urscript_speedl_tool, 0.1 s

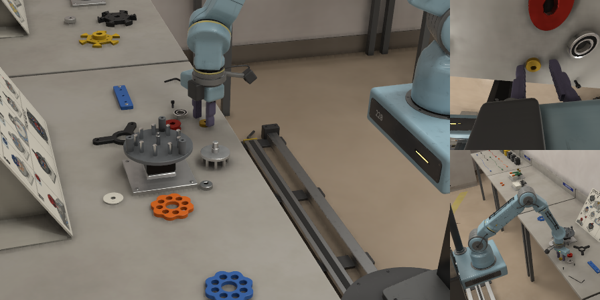R -17 724 1401, 0 100 0, -60 0 80, 36. Base. Camera 743, 1 49 87, 100 -2 0

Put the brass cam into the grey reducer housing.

speedl(in_tool([0.008, 0.004, 0.004, 0.00, 0.00, 0.00]), a=5)
rq_move(130)
set_base([0.000, 0.000, 0.00])
